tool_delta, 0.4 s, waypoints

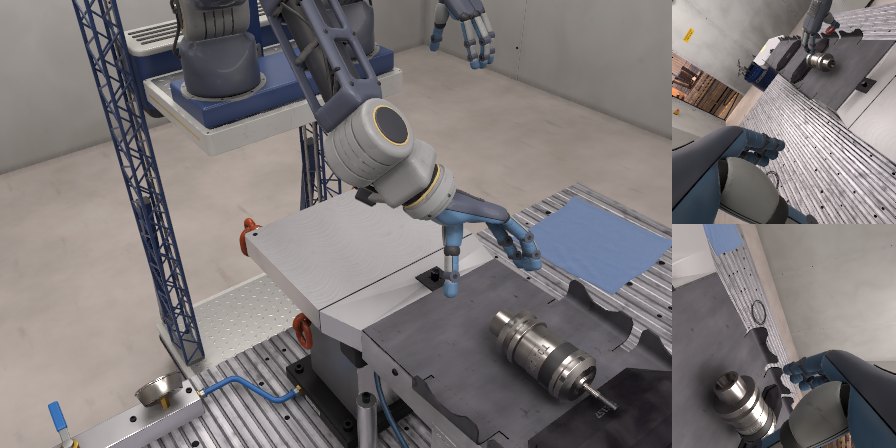R 153 478 559, 22 89 -41, 91 -4 40, 81, tips 13 -10 103, 18 89 104, 3 90 105, -11 90 102. L 173 364 973, 0 100 0, -56 0 83, 81, tips 13 10 103, 18 -89 104, 3 -89 105, -11 -90 102. Camera 1558, -3 58 82, 100 5 0

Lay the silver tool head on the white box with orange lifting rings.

R468538545494494479500t500500500 L500500500
